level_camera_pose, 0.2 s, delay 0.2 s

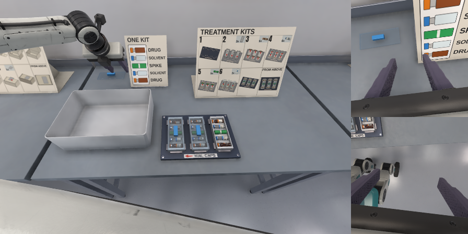R 362 165 84, 0 100 0, 98 0 -17, 128. L -260 363 562, -3 84 54, 100 0 6, 58. Base. Head 10 52. Camera 487, 0 79 61, 100 0 0
R591541271500600500598500483128 L435591390497584554600500506058 B500500500 E500500

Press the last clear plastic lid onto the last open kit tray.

L417598410495573568600500506058
